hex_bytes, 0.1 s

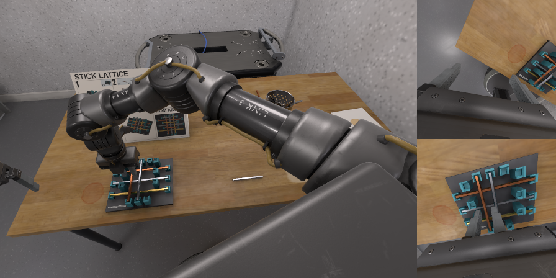R -275 589 312, 0 100 1, 99 0 12, 23. L -530 489 189, 0 100 0, 90 0 44, 110. Base. Head -26 52. Camera 664, 0 79 62, 100 0 0

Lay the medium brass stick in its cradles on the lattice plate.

8658F57C680180380EBA0800800800800800800000800800800800800
